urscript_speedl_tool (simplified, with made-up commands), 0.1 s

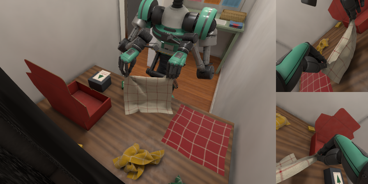R -45 462 607, -16 98 -15, -70 -22 -68, 0, tips 14 37 126, 21 50 126, 3 50 126, -13 47 122, -28 49 109. L 186 461 601, -13 97 -19, 58 23 78, 0, tips 15 -38 126, 21 -51 126, 2 -49 126, -13 -47 122, -28 -49 109. Base. Camera 694, 3 70 71, 100 -4 0

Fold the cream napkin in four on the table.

right: speedl(in_tool([0.001, 0.025, -0.108, 0.00, 0.00, 0.00]), a=5)
right: rq_move(255)
right: set_thumb([0.000, 0.000, 0.000])
right: set_index([0.000, 0.000, 0.000])
right: set_middle([0.000, 0.000, 0.000])
right: set_ring([0.000, 0.000, 0.000])
right: set_little([0.000, 0.000, 0.000])
left: speedl(in_tool([-0.001, -0.025, -0.106, 0.00, 0.00, 0.00]), a=5)
left: rq_move(255)
left: set_thumb([0.000, 0.000, 0.000])
left: set_index([0.000, 0.000, 0.000])
left: set_middle([0.000, 0.000, 0.000])
left: set_ring([0.000, 0.000, 0.000])
left: set_little([0.000, 0.000, 0.000])
set_base([0.000, 0.000, 0.00])
